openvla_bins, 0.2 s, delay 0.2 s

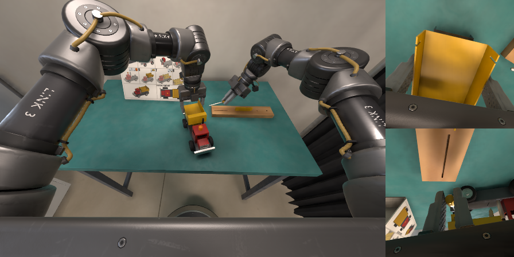R 169 -143 671, -56 62 55, 31 77 -55, 13. L -2 -98 621, 0 62 79, 96 -21 16, 83. Base. Head 0 52. Camera 534, 0 -62 -79

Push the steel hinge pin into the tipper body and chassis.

122 133 133 126 127 130 0 128 128 128 128 128 128 170 128 128 128 128 128
